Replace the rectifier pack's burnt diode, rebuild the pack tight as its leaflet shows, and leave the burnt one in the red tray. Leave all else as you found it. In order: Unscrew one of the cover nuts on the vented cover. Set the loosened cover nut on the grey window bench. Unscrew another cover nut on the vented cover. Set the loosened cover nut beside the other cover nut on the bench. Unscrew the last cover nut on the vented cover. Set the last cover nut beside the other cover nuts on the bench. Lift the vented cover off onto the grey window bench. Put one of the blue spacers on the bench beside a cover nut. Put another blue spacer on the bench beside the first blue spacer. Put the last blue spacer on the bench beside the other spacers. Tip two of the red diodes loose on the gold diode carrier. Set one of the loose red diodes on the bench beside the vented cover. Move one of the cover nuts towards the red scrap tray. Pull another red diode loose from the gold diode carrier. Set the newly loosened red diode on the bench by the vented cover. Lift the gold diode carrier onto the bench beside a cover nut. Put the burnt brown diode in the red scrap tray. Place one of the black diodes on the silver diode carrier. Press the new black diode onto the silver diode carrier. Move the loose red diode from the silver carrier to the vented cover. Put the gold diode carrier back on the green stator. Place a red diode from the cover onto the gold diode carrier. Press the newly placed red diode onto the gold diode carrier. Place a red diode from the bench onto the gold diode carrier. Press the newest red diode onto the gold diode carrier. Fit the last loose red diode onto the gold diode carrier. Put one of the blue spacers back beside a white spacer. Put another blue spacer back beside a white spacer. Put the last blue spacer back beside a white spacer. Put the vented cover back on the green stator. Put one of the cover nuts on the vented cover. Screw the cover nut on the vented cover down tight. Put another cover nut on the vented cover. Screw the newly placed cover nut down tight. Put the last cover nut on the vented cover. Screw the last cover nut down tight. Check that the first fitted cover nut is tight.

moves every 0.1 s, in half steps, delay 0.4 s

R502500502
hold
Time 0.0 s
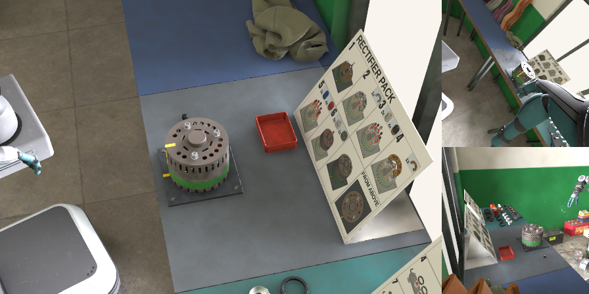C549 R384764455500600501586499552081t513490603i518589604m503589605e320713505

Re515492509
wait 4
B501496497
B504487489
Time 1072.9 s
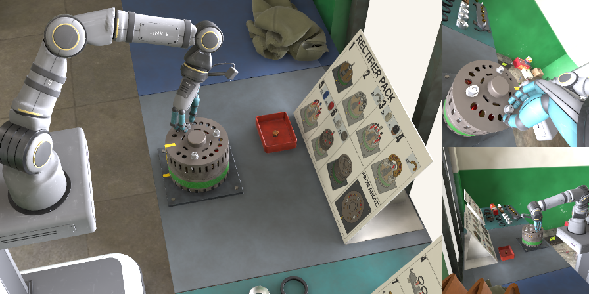C549 R470786511500600499446499416021t513522604i520556605m506556605e407724520

hold
hold
hold
hold
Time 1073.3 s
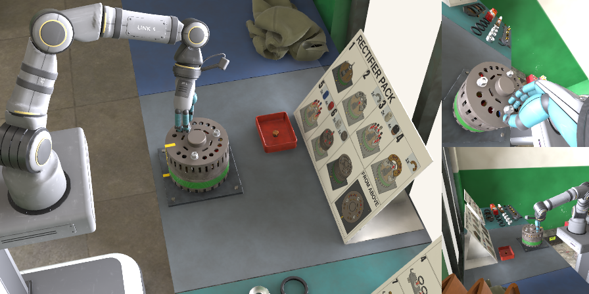C549 R470786511500600499473499404021t513522604i520556605m506556605e401720519

hold
R502500498
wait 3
Rt500505500i500495500m500495500
hold
R502498498i500494500m500494500
Rt500504500i500495500m500496500
Rt500502499i500498499m500498499
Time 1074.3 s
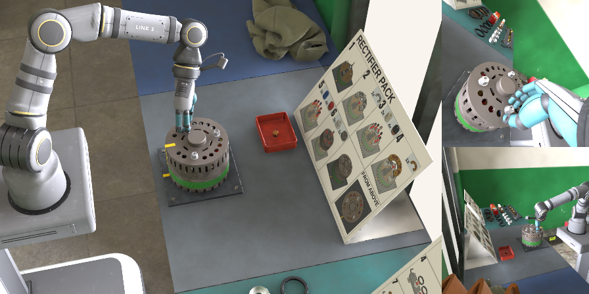C549 R470786511501600499473499404021t513523604i520556605m506556605e401720519

Rt501514495i498493497m499493496
Rt502522491i498490495m499489494
Rt503522491i498490496
Rt503522491i498489496
Rt504523490m499489495
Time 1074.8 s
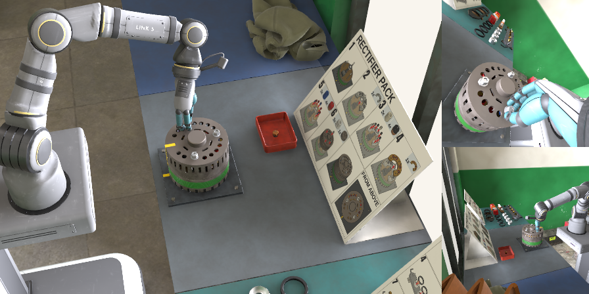C549 R470786510501600499473499404009t513528604i520550605m506550605e401720519

Rt504521491
Rt504519492m499490495
Rt505517493i498490497m500491496
Rt504516494i498491497m500492497
Rt504515495i498492497m500493497
Rt504515494
R502500498500504500500t504510497i499494498m500495498
R502500498500512500500t504510497i499495498m500496498
R502500498500524500500t504509497e516508500
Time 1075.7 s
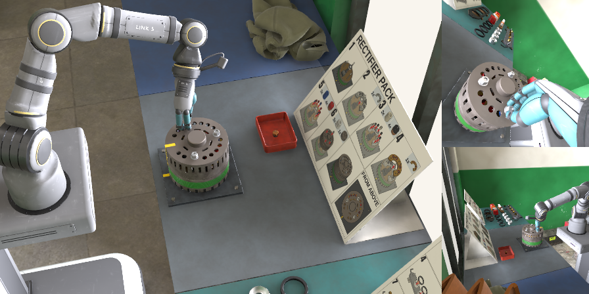C549 R470786511501600499473499404006t511530604i520549605m505548605e401721519

R502500498500536500500
R502500498500544500500t503510497
R502500498500546500500t503513495i499494498m499494497
R500500498500546500500t502514495m499493497
R500500498500548500500t501514495i499494498m499492496
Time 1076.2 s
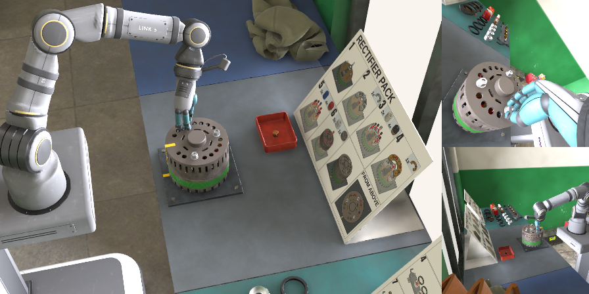C549 R470786511501600499464499407007t512529604i520549605m506549605e403721520

R500500500502544500500t501515494m500491496
R500500500502534500500e521508492
R500500498500522500500
R500500500500512500500t503516494m499489495
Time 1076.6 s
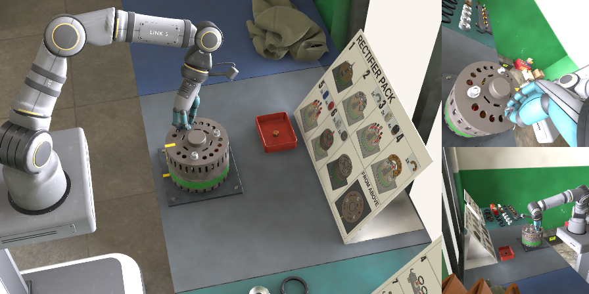C549 R470786510501600498439499421005t514530604i520547605m505550605e408725521

Rt503517493i499494497m499488494
Rt504519492i499493497
Rm499488494
Rt503512496i498497499m499491496
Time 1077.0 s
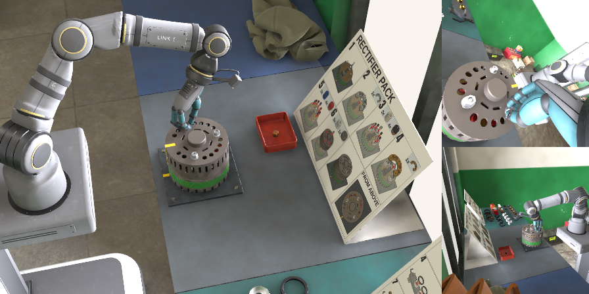C549 R470786511500600499424499435005t512530604i520546604m506550605e412728520

R500498498t501506498i499499499m500495498
Rt499500500i500499500m501500500
Rt500499500i501500500m501501500
Rt500499500i500501500m500502500
Rt500499500i500502500m500502500
Rt500498500i500503500m500503500
Rt501494500i500507500m500504500
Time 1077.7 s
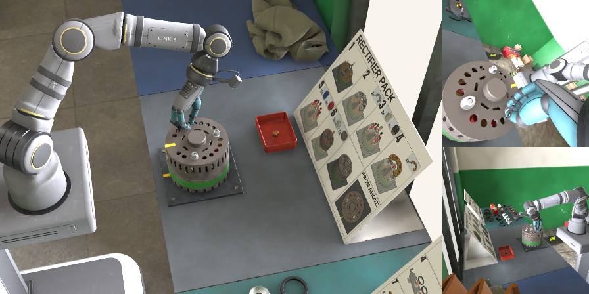C549 R470786511500600499423499436007t512529604i521547604m506551606e413728520

Ri499508500
Ri499505501
hold
hold
hold
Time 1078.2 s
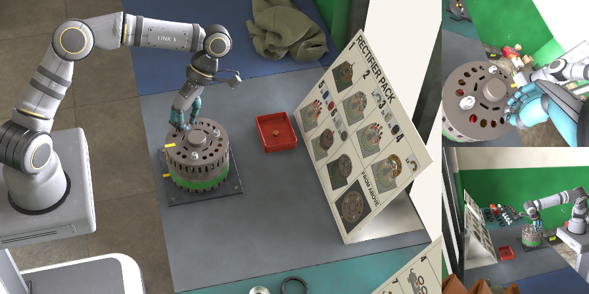C549 R470786511500600499423500436016t512525604i521552605m506555606e413728520

Rt500500501
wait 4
R500494498
R500488498
R500480500500496500500
R502476500500490500500
R502474496500482500500
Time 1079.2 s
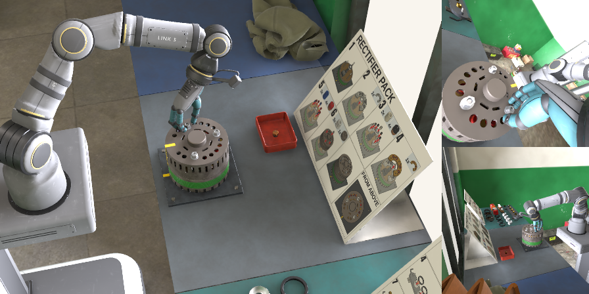C549 R470786511500600499423500436021t513522605i520556606m506556606e413728520

R501478494500476502500
R501486494500480502500
hold
hold
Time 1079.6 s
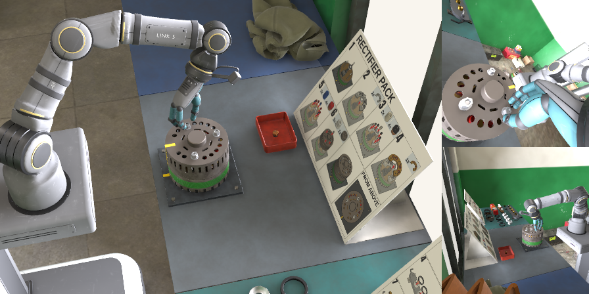C549 R470783511501600499425500434021t513522605i520556606m506556606e412727520

hold
R501498492500494500500
R503498486500484500500
R504496476500472500500
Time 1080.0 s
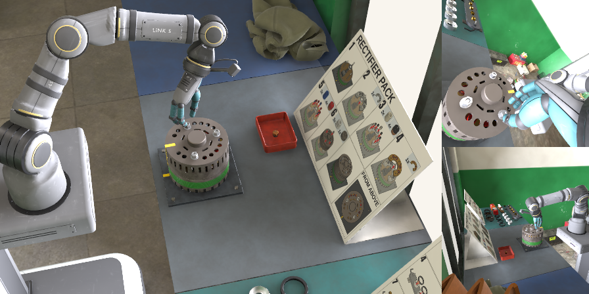C549 R470780510500600499433499426021t513522605i520556606m506556606e410725519

R505496469500464500500e476474484
R505496465500460500500
R505498465500458500500
R505498465500458500500
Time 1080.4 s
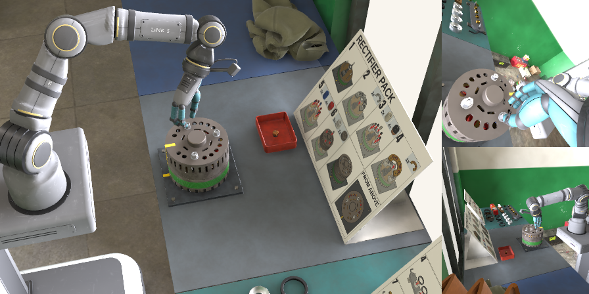C549 R470780508500600499438499422021t513523605i520556606m506556606e409725519

R507498465500458500500
R508500463500458498500
R508502463500458498500e474470464
R508502461500458500500
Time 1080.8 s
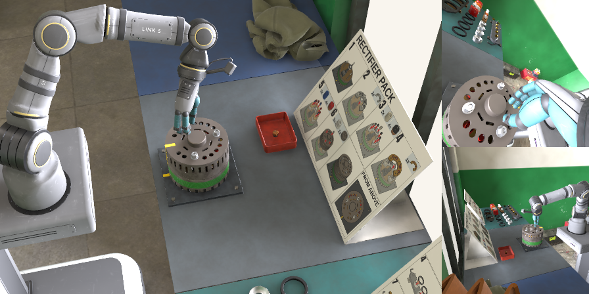C549 R471780502500600499460499408021t513523605i520556606m506556606e405720516

R510500461500458500500
R510502461500458500500
R509504465500458500500
R507510473500460500500
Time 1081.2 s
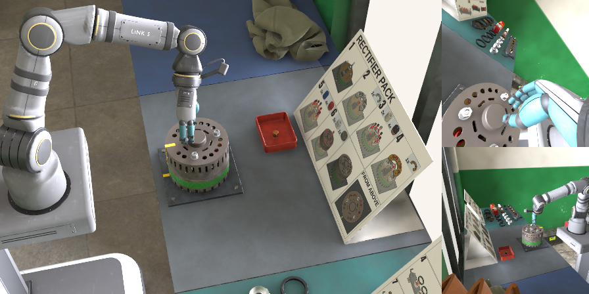C549 R473780496501600499486500401021t513523605i520556606m506556606e400715512

R506514481500464500500
R505514489500476500500
R501512494500488500500
hold
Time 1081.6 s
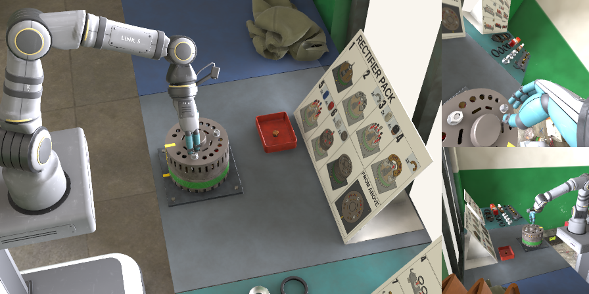C549 R475780489501600500513500401021t513523605i520556606m506556606e396710504

hold
hold
R502506498
R502510498
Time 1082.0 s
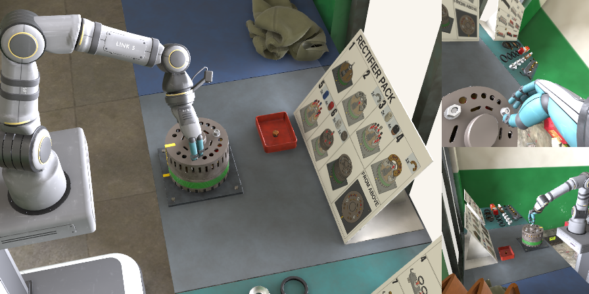C549 R475783487501600500527500404021t513523605i520556606m506556606e394708500

R502514498e504502500
R502512500
R502510498
hold
R500504498
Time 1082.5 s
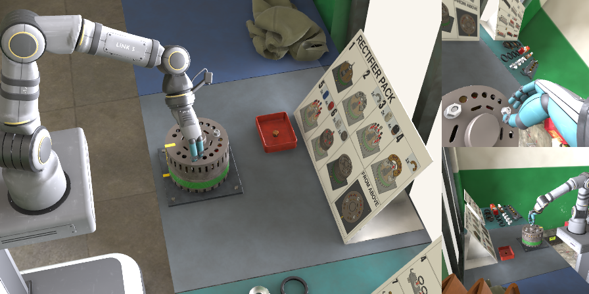C549 R475784487501600500527500404021t513523605i520556606m506556606e394709501

hold
hold
hold
R502500500
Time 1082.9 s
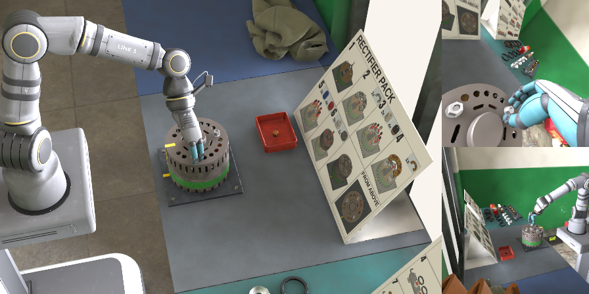C549 R476786487501600500527500404021t513523605i520556606m506556606e395709501

Rt500504500i500497500m500496500
Rt500506500i500494500m500494500
R502498500t500506500
Rt500502499i500498499m500499499
Rt501510497i499495498m500495498
Rt502520493i498491497m499490496
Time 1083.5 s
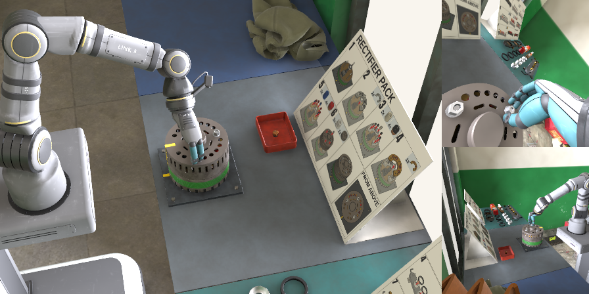C549 R476786487501600500527500404018t513524605i520554606m506554606e395709501

Rt502523490i498489496m499489495
Rt502523490m499489495
R500500498i498489496
Ri498490496
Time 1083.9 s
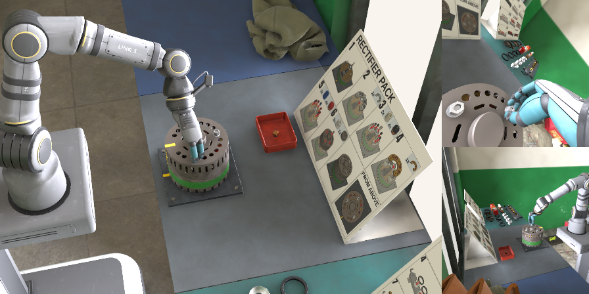C549 R476786487501600500527500404008t513529604i520550605m506550605e395709501

Rt501520492
Rt501521491
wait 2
R500500498500508500500t497517493i499491497m500490495
R500500498500518500500t496516493i499492497
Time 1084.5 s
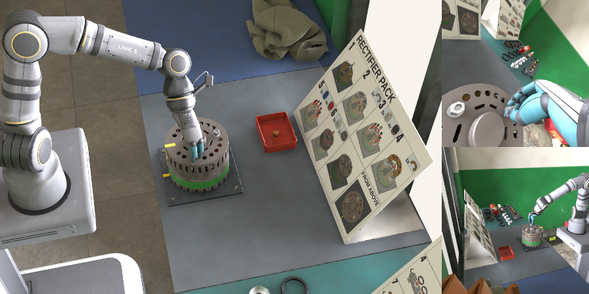C549 R476786487501600500527499404005t515531604i519548605m505549605e395709501

R500500498500532500500t495515493m500491495
R500500498502542500500t495512495i499495498m500493497
R500500500500546500500t495509497i499497499m500494498
R498500500500548500500t496512496i499496499m499492497e533524529
R498500498500548500500t497515494i499495498m499491495
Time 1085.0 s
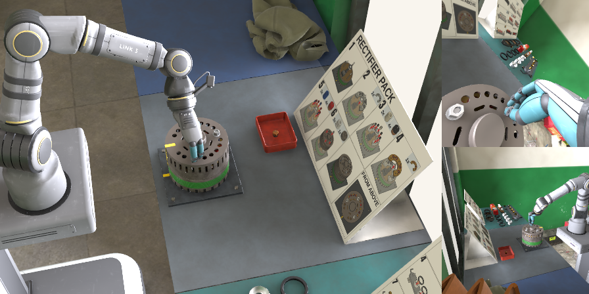C549 R476786487501600499520499402004t516532604i520548605m505549605e396711504

R498500498500550500500t498515494m499490495
R498500500500550500500t499513495i499496499m499491496
R498500500500548500500i499498499
R498500500502540500500
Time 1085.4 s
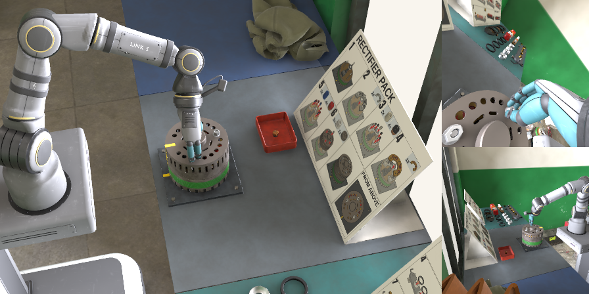C549 R476786487501600499491499400005t513531604i520547605m506550605e402715510

R498500500502530500500
R498500500500518500500t502513495i500497499m500489495
Rt503515495i499496499m500488495e508500495
Rt503516494i499495498m500488494
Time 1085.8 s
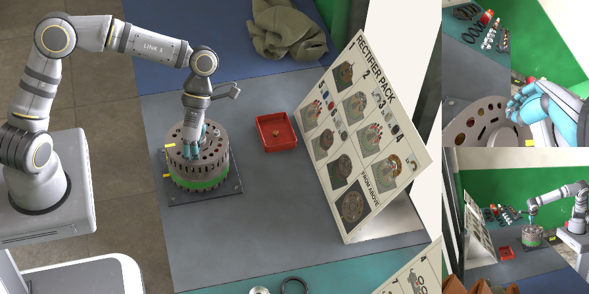C549 R476786487501600499464499407005t511531604i519546604m505551606e407719514

hold
Rt503515494i499495498m499489495
Rt502511496i499497499m499492497
Rt501504499i500499500m500497499
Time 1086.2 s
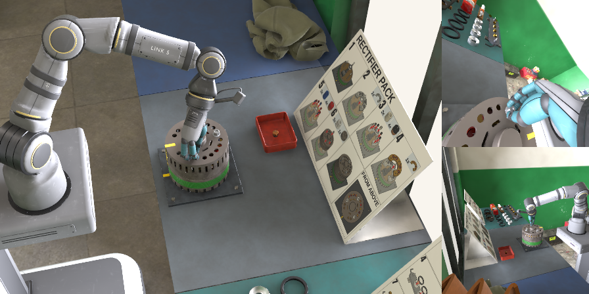C549 R475786487501600499451499413005t510531604i520546604m505551605e410722515

Rt500499500i500501500m501500500
Rt500499500i500501500m501501500
Rt500498500i500502500m500502500
Rt500498500i500503500m500502500
Rt500494500i500506500m500505499
Rt501494500i500508500
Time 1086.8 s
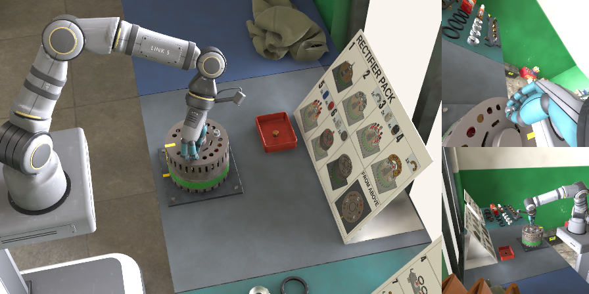C549 R475786487501600499451499413007t510530604i520547604m506552606e410721514

Rt502495500i499508501m500502500
Ri499503501
hold
Ri500499500
hold
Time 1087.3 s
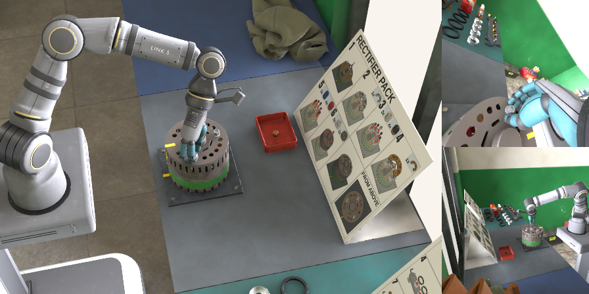C549 R475786487501600499451499413020t511523604i520556605m506557605e410721514

hold
R500494498
R500486498
R500478500502498500500
R500472500502496502500t501498500i500502500m500502500
R500470496500490502500
R501468492500482500500t500497500i500503500m500503500
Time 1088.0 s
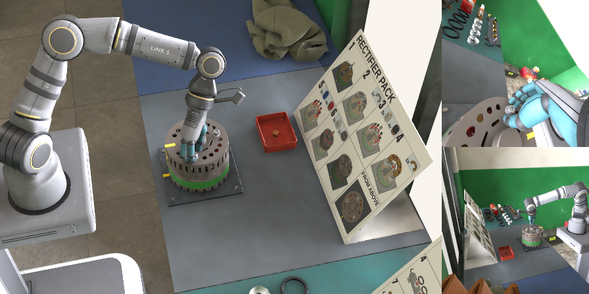C549 R475786487501600499451499413021t512522604i520556605m506556606e410721514

R501462488500470500500t500495500i500504500m500504500
R500456482500462500500t500497500i500503500m500503500
R498458478500458500500t500493500i500506500m500506500
R500462476500456500500t500498500i500502500m500502500e459464454
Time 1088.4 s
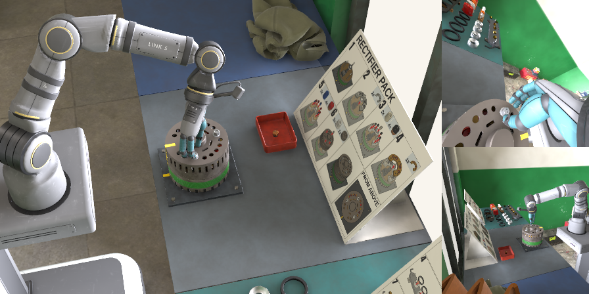C549 R475781487500600499454500411024t513521604i520558605m506558606e409719513

R499468472500456500500t500493500i500507500m500507500
R499472470500456500500t500498500i500502500m500502500
R499474466500456500500t500493500i500507500m500507499
R500476464500456500500t500498500i500501500m500501499
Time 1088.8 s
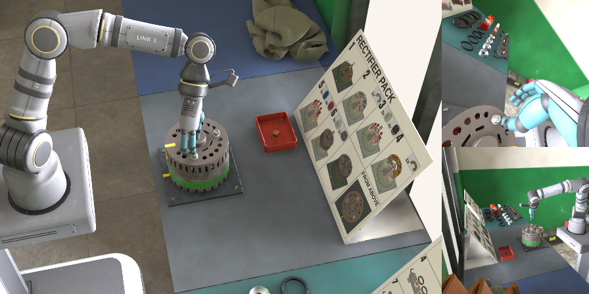C549 R475774484501600500474500403032t513517604i520562605m506562606e403714509

R500478462500456500500t500493500i500506500m500506500
R500482460500456500500t500498500i500502500m500502500
R500484460500456500500t500493500i500507500m500507500e475492376
R500486462500456500500t500498500i500502500m500502500
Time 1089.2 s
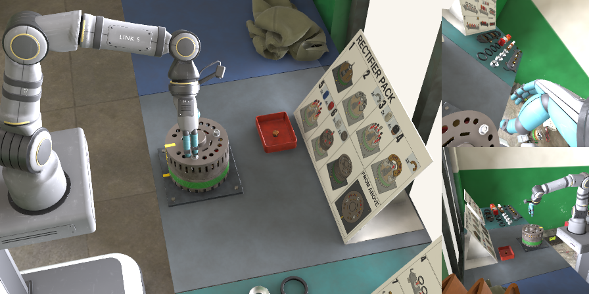C549 R475768479501600500502500400043t512512604i520567605m506567605e395708498

R500486462500456498500t500493500i500506500m500506500
R498488464500456498500t500498500i500502500m500502500
R498490464500456500500t500493500i500507500m500507500
R498492464500456500500t500498500i500502500m500502500
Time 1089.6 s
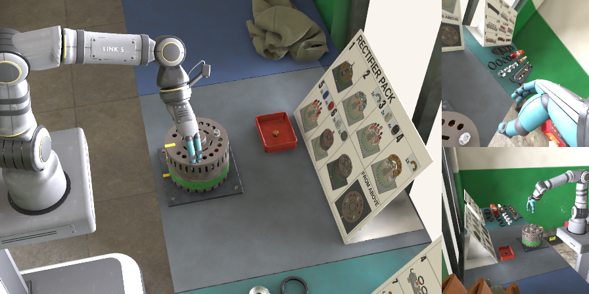C549 R475765472501600501531500405053t512507604i520572605m506572605e390705478

R498494464500456500500t500493500i500507500m500507500
R498494464500456500500t501498500i500502500m499502500e468530441
R496494464500458500500t501493499i500507499m499507500
R496496464500458500500t500497500i500502500m500503500
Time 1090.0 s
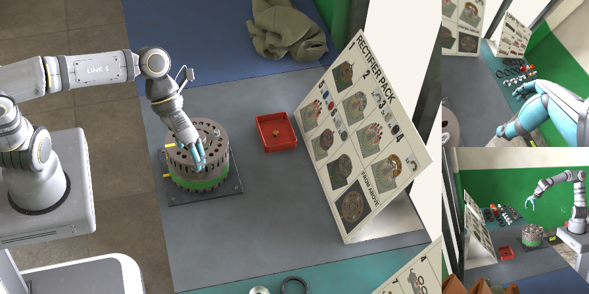C549 R475762464501600501559500420066t512500604i520579606m506579605e383709455

R497498470500464500500t500493499i500506499m500507500
R500498476500472500500i500504499
hold
R501500494500494500500
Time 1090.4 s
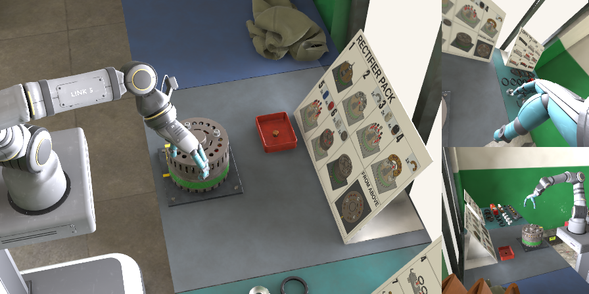C549 R475761459501600501577500437074t513496604i520583605m505583605e379714446

hold
hold
hold
hold
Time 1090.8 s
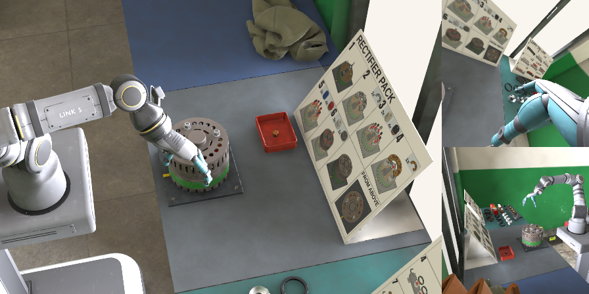C549 R474761454501600501588500452081t513490603i520588605m505589605e375719439

hold
R502500502
hold
hold
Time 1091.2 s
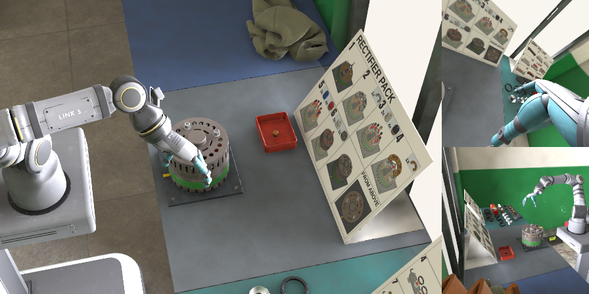C549 R474761454501600501588500453081t513490603i520587605m505589605e375719439

hold
hold
hold
hold
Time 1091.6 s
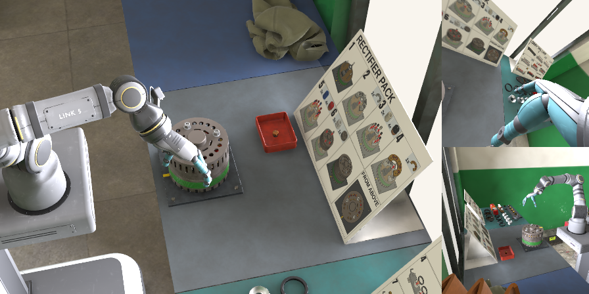C549 R474761454501600501588500453081t513489603i520587605m505589605e375719439

done
